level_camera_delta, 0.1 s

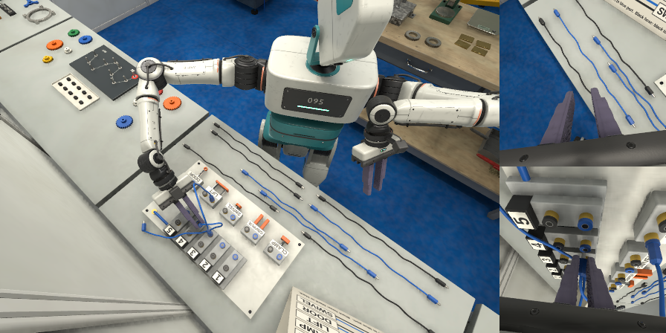R -173 840 255, 48 71 -52, 74 0 68, 13. L 384 710 325, 20 88 -43, -91 0 -40, 28. Base. Camera 1767, 0 87 49, 100 0 0

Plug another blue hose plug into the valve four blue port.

R494504506502500502487 L499499501500500500500 B500500500
